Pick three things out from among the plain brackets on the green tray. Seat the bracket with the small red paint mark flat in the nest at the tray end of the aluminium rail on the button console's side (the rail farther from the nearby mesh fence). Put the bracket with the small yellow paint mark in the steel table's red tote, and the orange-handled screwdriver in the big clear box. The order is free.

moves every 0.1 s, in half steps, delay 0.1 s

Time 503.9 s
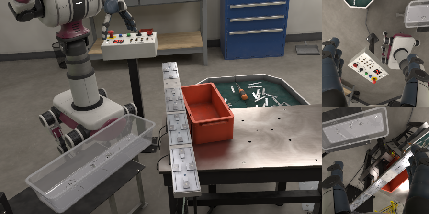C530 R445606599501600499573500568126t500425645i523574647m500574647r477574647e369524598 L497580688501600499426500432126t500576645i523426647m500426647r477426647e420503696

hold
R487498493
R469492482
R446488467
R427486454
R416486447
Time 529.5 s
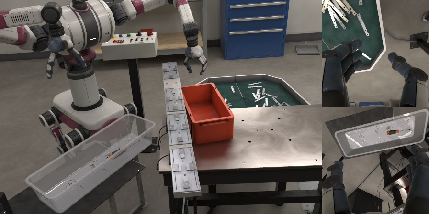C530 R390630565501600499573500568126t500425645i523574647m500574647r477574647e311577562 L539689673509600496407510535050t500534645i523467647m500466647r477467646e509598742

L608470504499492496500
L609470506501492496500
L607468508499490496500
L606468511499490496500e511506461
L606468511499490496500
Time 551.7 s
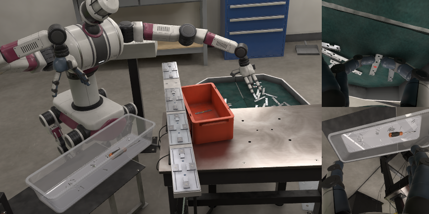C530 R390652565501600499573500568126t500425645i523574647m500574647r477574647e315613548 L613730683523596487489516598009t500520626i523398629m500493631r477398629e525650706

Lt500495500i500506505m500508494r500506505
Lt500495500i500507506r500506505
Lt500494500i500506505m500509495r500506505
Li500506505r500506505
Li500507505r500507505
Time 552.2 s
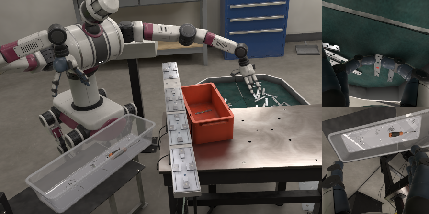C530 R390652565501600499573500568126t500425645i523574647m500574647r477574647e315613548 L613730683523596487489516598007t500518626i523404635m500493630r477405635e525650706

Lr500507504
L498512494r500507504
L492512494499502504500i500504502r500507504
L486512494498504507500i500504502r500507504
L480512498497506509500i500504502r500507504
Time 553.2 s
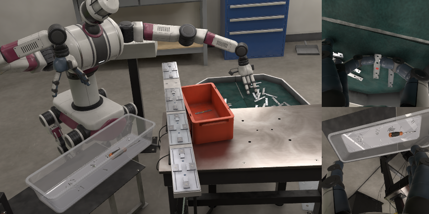C530 R390652565501600499573500568126t500425645i523574647m500574647r477574647e315613548 L608730683513598483493518598007t500517626i523418644m500492631r477422645e525650707

L477508501500502513500i500502501
L480508502500502513500
L484502501500502508500t500495499i500502501m500511495
L488494502502502506500
L493482504
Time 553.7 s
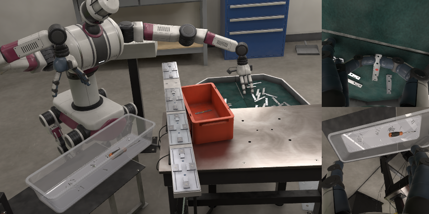C530 R390652565501600499573500568126t500425645i523574647m500574647r477574647e315613548 L603730683505598483493517598006t500517627i523420645m500493631r477421645e525650707

L497470503i500501500m500508495
L498460501t500496498m500505497
L497460499t500497498i500499499m500504498r500498499
L497476499i500497498r500496498
Li500496498
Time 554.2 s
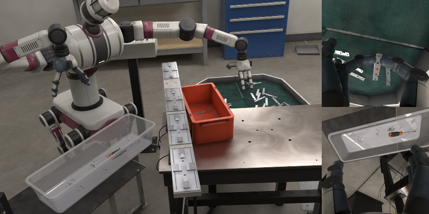C530 R390651565501600499573500568126t500425645i523574647m500574647r477574647e315613548 L603721683504599483493517598006t500517628i523421645m500494631r477421645e526643712

Li500496498r500496498
hold
L497496499
L489478491500494500500e498484528
L476456483501488502500
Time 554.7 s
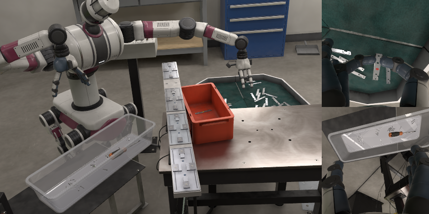C530 R390652565501600499573500568126t500425645i523574647m500574647r477574647e315613548 L602720683504599483492517598006t500517628i523417642m500494632r477417643e525641714

L460434473501482502500
L445422465501478502500
L439418454501474504500t500496498
L436422445501472504500t500495497i500502501m500505496r500502501
L431428442501470504500i500503502m500506496r500503502
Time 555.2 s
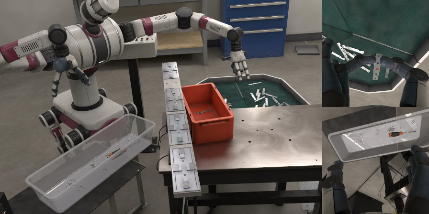C530 R390651565501600499573500568126t500425645i523574647m500574647r477574647e315613548 L590701673506599485473516595006t500517628i523417642m500494632r477417643e522628728

L427430448501468504500t500494497i500504502m500508495r500504502e491478519
L428428451501468504500m500509494e494490514
L430424451501468504500t500494496i500503501m500510494e497496505
L431424453501468504500r500502500e502494493
L432424452501468504500e503490484
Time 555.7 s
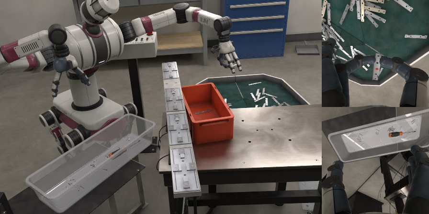C530 R390652565501600499573500568126t500425645i523574647m500574647r477574647e315613548 L571682659508599488446515583006t500517628i523422645m500493632r477421645e520625731

L434422451501468504500r500501500e505482475
L434422450501468504500e505478469
L431424448501468502500e506476460
L429430447501468502500e505472456
L430434444501468502500
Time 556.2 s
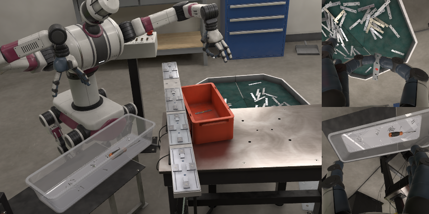C530 R390651565501600499573501568126t500425645i523574647m500574647r477574647e315613548 L553661646510599491424514564005t500516627i523422645m500493633r477422645e522619723

L430438444501468502500
L425442442500466500500
L418452438500464500500
L414468435500464500500e492462435
L414484433500464500500e490468428
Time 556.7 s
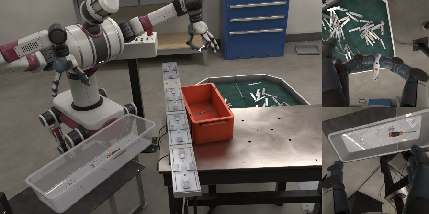C530 R390652565501600499573501568126t500425645i523574647m500574647r477574647e315613548 L532646630513599495408514537005t500515626i523422645m500493633r477422645e520607707

L411498431498462501500t500496499m500511492e487470425
L409506430497462499500e484474423
L414512439497464499500
L421516449497468499500
L437522459497478499500
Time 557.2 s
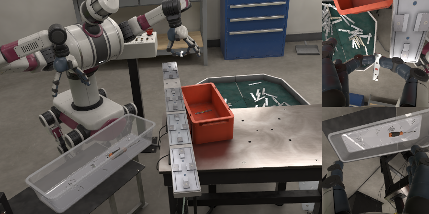C530 R390652565501600499573501568126t500425645i523574647m500574647r477574647e315613548 L509646613515599499401515504005t500516627i523422645m500493633r477422645e516600688

L455524470500488500500
L476518484t500496499m500510493e499506477
Lt500498499m500507495
L500500500498500501500t500498500i500498499m500505496r500498499
Lt500498499i500496498r500496499
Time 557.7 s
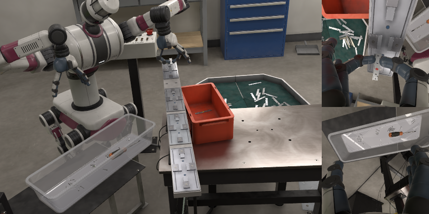C530 R390652565501600499573500568126t500425645i523574647m500574647r477574647e315613548 L501651608516599500401516496006t500517628i523422645m500493632r477422645e514600683

L499500498i500495498r500495498
L500504487499500498500r500496498
L500504475500500494500
L498504467500500492500
L497506465498500492500i500499499
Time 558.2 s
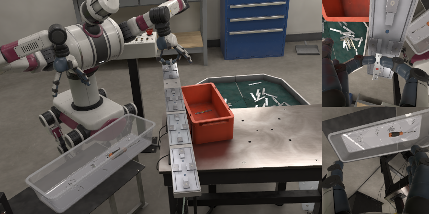C530 R390652565501600499573500568126t500425645i523574647m500574647r477574647e315613548 L500651604519598500402519495006t500517628i523417643m500493631r477417642e513599678

L497506465498500494500
L499506463498500494500
L497504465498500492500
L497504471498500492500
L497502482
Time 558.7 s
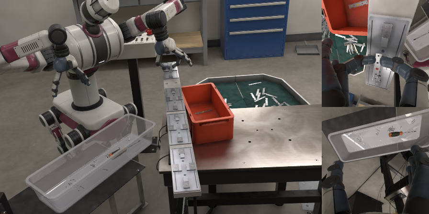C530 R390652565501600499573501568126t500425645i523574647m500574647r477574647e315613548 L500652595525597499403525495006t500517628i523416642m500493631r477417642e509598670

Lm500504498r500499500
hold
hold
hold
L499504503501498502500i500498500m500503498r500499499
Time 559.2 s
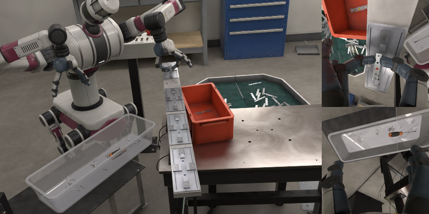C530 R390652565501600499573500568126t500425645i523574647m500574647r477574647e315613548 L500653593526597498403526495006t500517628i523416642m500493632r477415642e508598670

L499506503i500497499r500498499e506512498
L499508503499498503500t500498499r500497498e507510502
L498510501i500498499e504506501
L498508501r500498499
L497506499i500498499r500498499
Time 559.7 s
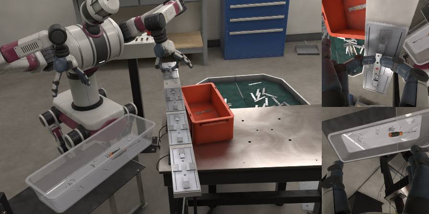C530 R390652565501600499573500568126t500425645i523574647m500574647r477574647e315614547 L499654594524597498403524493006t500517628i523412640m500493631r477413640e510600670

L496502501
L494502502
L496502499i500499499r500499499
L498500501
L499500503m500504498
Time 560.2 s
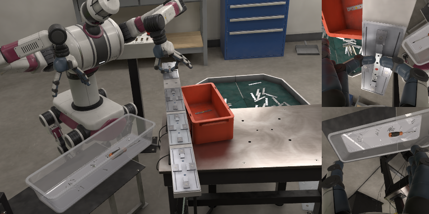C530 R390652565501600499573500568126t500425645i523574647m500574647r477574647e315614547 L498655594524597498403524493006t500517628i523411640m500493631r477411639e509600670

L499504504504500505500i500501500r500501500
L500506506506500511500i500503502m500506497r500503502
L501508502510502518500t500499500i500505503m500507496r500505503
L502508499511502522500t500498500i500507504r500505503
L501508497509500516500m500508496r500506503
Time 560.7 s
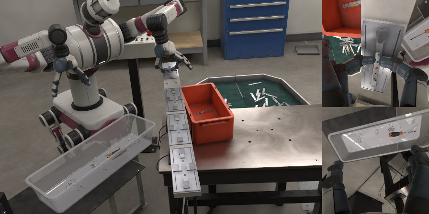C530 R390652565501600499573500568126t500425645i523574647m500574647r477574647e315614547 L499655595515599503401515495004t500515627i523414641m500493631r477414641e510602669

L501506497i500505502r500506503
Li500504502
hold
Lt500502501i500495498m500500498r500495498
Lt500506503i500486492m500491500r500484491
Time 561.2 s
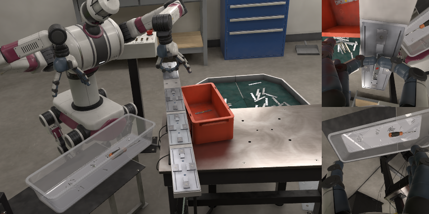C530 R390652565501600499573500568126t500425645i523574647m500574647r477574647e315614547 L499655594510599505401510495000t500514626i523421644m500495630r477420644e510602668

Lt500509503i500486492m500484501r500483489
Lt500510503i500487491m500484501r500484488
Lt500509503i500489491m500490501r500490492
Lt500507503i500491493
Lt500506503
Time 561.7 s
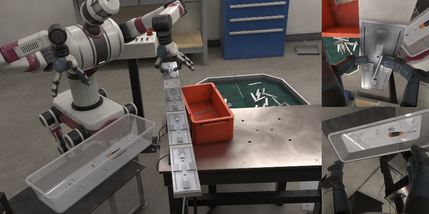C530 R390652565501600499573500568126t500425645i523574647m500574647r477574647e315614547 L499656594510599505401510495025t500522628i523401632m500479630r477399630e510603668

Lt500502501
Lt500499500
hold
hold
L500496500496502501500t500499500
L499492503494504502500
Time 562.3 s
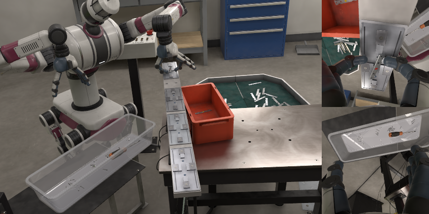C530 R390652565501600499573500568126t500425645i523574647m500574647r477574647e315614547 L499656594510599504401510496027t500524629i523397629m500479630r477398629e510603668

L497490505492506502500
L499490509492504502500
L499494523495502506500
L498498540498502507500e521510540
L500500546500500506500
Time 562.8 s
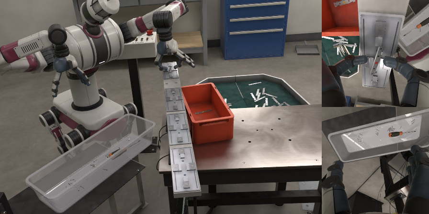C530 R390652565501600499573500568126t500425645i523574647m500574647r477574647e315613548 L498654599507600499400507499027t500523629i523397629m500479630r477398629e514603676

L500500546500500506500
L498504540502500506500
L498506534502500506500
L498506521
hold
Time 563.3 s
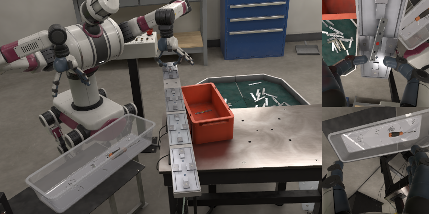C530 R390652565501600499573500568126t500425645i523574647m500574647r477574647e315613548 L498655609502600499400502498027t500523629i523397629m500479630r477398629e517604685

hold
L499500498
hold
L499500498499502498500
L501500497500502494500
L501498497500504492500
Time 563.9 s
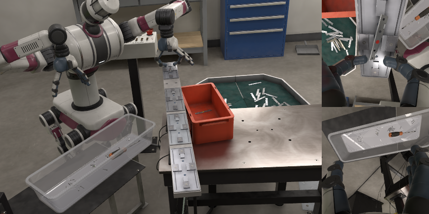C530 R390652565501600499573500568126t500425645i523574647m500574647r477574647e315613548 L498655609503600499400503499027t500523629i523397629m500479630r477398629e517604685

L502498499499504490500
L502498499499504490500
L501498497500504492500
L504500499500502492500
L504500499500502492500
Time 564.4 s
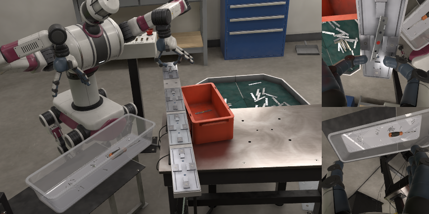C530 R390652565501600499573500568126t500425645i523574647m500574647r477574647e315613548 L498654608511599498401511502027t500523629i523397629m500479630r477398629e516602684

L502500499501504491500
L502498499501504491500
L502500499500504492500
L502504499500502492500e501504497
L502508499500502494500
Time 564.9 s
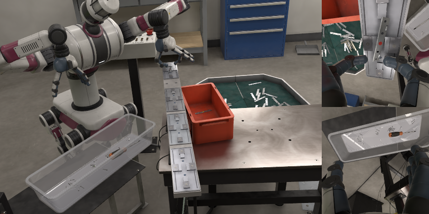C530 R390652565501600499573500568126t500425645i523574647m500574647r477574647e315613548 L499654608519598498402519505027t500523629i523397629m500479630r477398629e515601683

L501510497501500496500
hold
hold
hold
Lt500496500m500505500
hold
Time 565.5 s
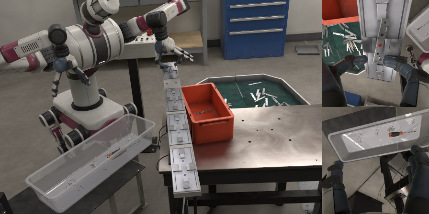C530 R390652565501600499573500568126t500425645i523574647m500574647r477574647e315614547 L499656608522598498403522506026t500523629i523397629m500479630r477398629e515601682

Lt500496500m500505500
Lt500496500m500505500
Lm500505500
Lt500497500m500505500
Lt500496500m500505500
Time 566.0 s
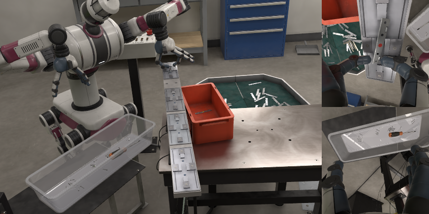C530 R390652565501600499573500568126t500425645i523574647m500574647r477574647e315614547 L499656608522598498403522506013t500518629i523397629m500487630r477398629e515601682

Lt500496500m500505500
Lt500496500m500505500
Lt500500499m500501499
Lt500498498i500502501m500503498r500501501
Li500504504m500504497r500506505
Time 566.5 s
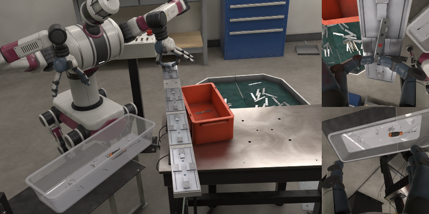C530 R390652565501600499573500568126t500425645i523574647m500574647r477574647e315614547 L499656608522598498403522506006t500515629i523397629m500491630r477398629e515601682

Lt500497498i500506505m500504498
Lt500496498i500506505m500506498r500506505
Lt500495497i500506505r500506505
Lt500494497i500506505m500506498r500507505
L501496502i500507505r500507505
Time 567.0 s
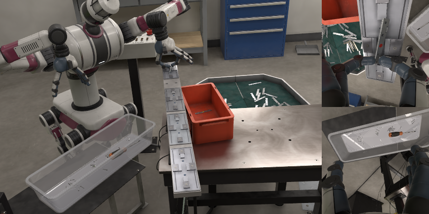C530 R390652565501600499573500568126t500425645i523574647m500574647r477574647e315614547 L499656608522598498403522506004t500515630i523405636m500493629r477405636e515601682

L501490502i500505503r500505504
L501488502t500493496i500503502r500506503
L499490503501498502500i500504502r500503502
L499494503503496503500t500493495i500505503m500504499r500499500
L500496500503496503500
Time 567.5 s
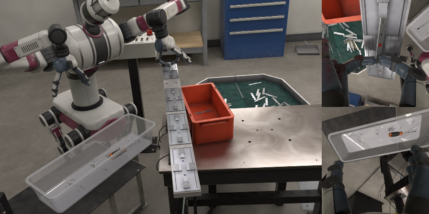C530 R390652565501600499573500568126t500425645i523574647m500574647r477574647e315614547 L499653609521598499402521505003t500515630i523413641m500494629r477416643e515600683

L500498500503496503500i500504502
L499496503503496503500r500501500
L499496503503496503500
L500496500503496503500i500503501r500504502
L500498500505496503500r500505503
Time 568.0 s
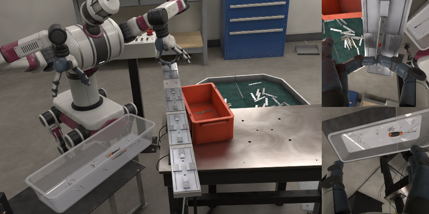C530 R390652565501600499573500568126t500425645i523574647m500574647r477574647e315614547 L499652609518598502402518502003t500515630i523418643m500494629r477414641e514600682

L498500501505496503500i500503501m500504500r500505503
L498498501503496503500
L499496503503496503500
hold
hold
